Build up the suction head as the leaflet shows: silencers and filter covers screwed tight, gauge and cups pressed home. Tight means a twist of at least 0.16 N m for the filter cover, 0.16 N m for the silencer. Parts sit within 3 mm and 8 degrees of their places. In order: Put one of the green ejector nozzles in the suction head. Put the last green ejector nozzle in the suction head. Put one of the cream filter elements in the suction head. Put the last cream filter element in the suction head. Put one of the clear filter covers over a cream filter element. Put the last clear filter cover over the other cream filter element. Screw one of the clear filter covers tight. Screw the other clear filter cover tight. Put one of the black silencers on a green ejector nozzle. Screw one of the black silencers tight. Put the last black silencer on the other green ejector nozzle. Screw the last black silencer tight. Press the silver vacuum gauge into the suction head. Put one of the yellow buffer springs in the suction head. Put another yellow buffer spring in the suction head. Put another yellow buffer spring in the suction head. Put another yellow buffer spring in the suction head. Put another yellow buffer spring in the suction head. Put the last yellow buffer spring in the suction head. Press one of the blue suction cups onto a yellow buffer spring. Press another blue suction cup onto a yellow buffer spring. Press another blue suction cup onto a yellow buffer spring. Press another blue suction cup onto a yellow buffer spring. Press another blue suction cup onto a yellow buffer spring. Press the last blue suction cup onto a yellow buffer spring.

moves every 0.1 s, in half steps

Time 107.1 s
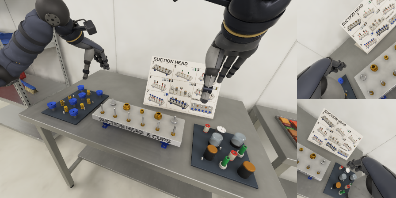C534 R534536318500600500543500590096t515488623i521606624m504606625r487607622l472604602e545481218 L450556374500600500457500410096t515512623i521394624m504394625r487393622l472396602e375556356

hold
B501500497
B503500488
B506500475
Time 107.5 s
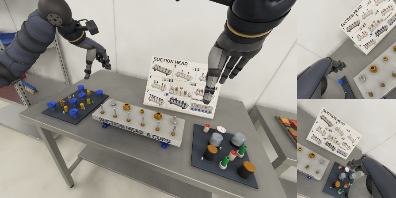C534 R536536316500600500545500589096t515488623i521606624m504606625r487607622l472604602e545481217 L453556374500600500455500411096t515512623i521394624m504394625r487393622l472396602e377556357

L504500500 B509500463
R505502497 B512499453
B515499444
B517499436
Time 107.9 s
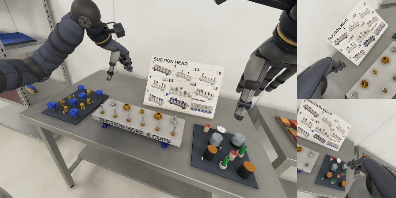C534 R548536305500600500556500583096t515488623i521606624m504606625r487607622l472604602e544481205 L473556374500600500444500417096t515512623i521394624m504394625r487393622l472396602e397556367

L502500499 B518499430
B519499425
B520499423
B520499422
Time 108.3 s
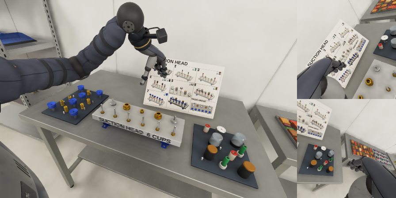C534 R565536284500600500573500569096t515488623i521606624m504606625r487607622l472604602e538481187 L507556367500600500427500432096t515512623i521394624m504394625r487393622l472396602e431556378

R501500499 L501500499 B520499424
B519499428
B518499433
B515499440
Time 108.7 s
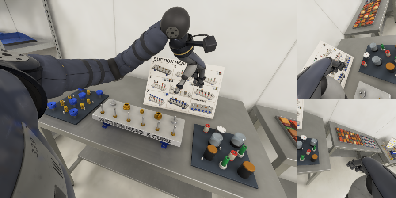C534 R577536260500600500586500551096t515488623i521606624m504606625r487607622l472604602e529481171 L538556354500600500414500449096t515512623i521394624m504394625r487393622l472396602e466556381

B513499449
L497498501 B511499460
R496498503 L496498503 B508500471
B504500483
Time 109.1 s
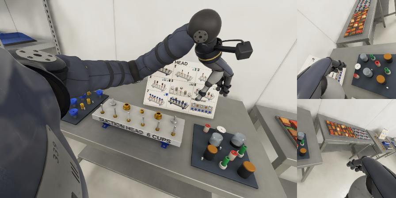C534 R581536245500600500592500540096t515488623i521606624m504606625r487607622l472604602e522481162 L555556342500600500408500461096t515512623i521394624m504394625r487393622l472396602e486556379

R498498506 L494500504 B502500495
R497498503 B501500507
B500500518
B500500529
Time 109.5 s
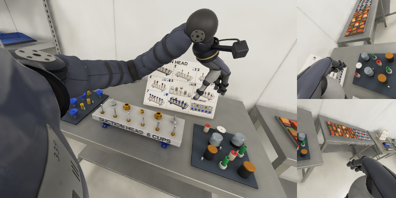C534 R581536248500600500591500542096t515488623i521606624m504606625r487607622l472604602e524481164 L553556345500600500409500459096t515512623i521394624m504394625r487393622l472396602e485556380

R501500503 B501500539
L498500504 B502500549
B502500557
R498500503 B503500564
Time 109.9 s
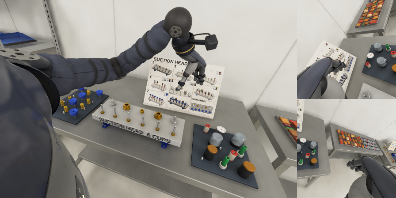C534 R581536270500600500584500555096t515488623i521606624m504606625r487607622l472604602e536481176 L538556361500600500416500445096t515512623i521394624m504394625r487393622l472396602e468556384

B503500570
B503500574
L499500502 B502500577
B503500579
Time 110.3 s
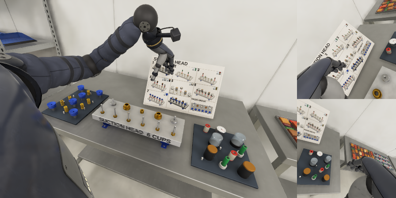C534 R575536300500600500569500572096t515488623i521606624m504606625r487607622l472604602e553480198 L513556380500600500431500428096t515512623i521394624m504394625r487393622l472396602e440556386

B503500579
B503500578
B503500575
B503500571
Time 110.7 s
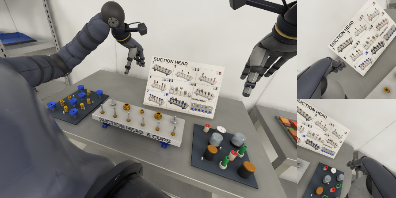C534 R562536330500600500550500586096t515488623i521606624m504606625r487607622l472604602e564480226 L483556393500600500449500414096t515512623i521394624m504394625r487393622l472396602e410556382

B502500564
B502500557
B502500549
B501500540
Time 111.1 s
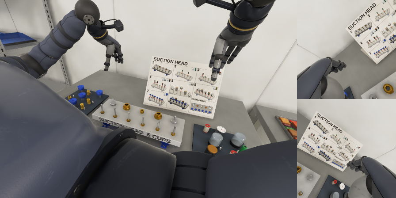C534 R550536347500600500537500593096t515488623i521606624m504606625r487607622l472604602e568480247 L463556397500600500463500407096t515512623i521394624m504394625r487393622l472396602e389556374

L504500499 B501500529
R503500497 B501500518
B501500508
R503500497 L504498499
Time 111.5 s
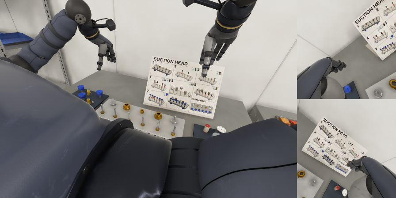C534 R545536353500600500531500595096t515488623i521606624m504606625r487607622l472604602e569481255 L454556398500600500469500405096t515512623i521394624m504394625r487393622l472396602e382556370

hold
hold
hold
hold
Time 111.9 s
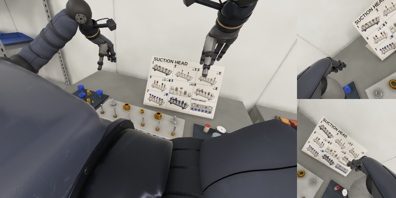C534 R545536353500600500531500595096t515488623i521606624m504606625r487607622l472604602e569481255 L455556398500600500469500405096t515512623i521394624m504394625r487393622l472396602e383556370

Rr500499500
Ri501500500m501500500r500482501l500495503
Ri502500500r501452490l503467506
Ri502500500m502500500r502438461l507440489
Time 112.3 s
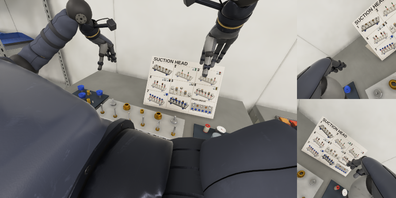C534 R545536353500600500531500595096t515488623i522605624m505606625r488583622l473593607e569481254 L455556398500600500469500405096t515512623i521394624m504394625r487393622l472396602e383556370

Rr502457450l507444460
Rr501484462l502472455
Rr501498481
Rl501500492
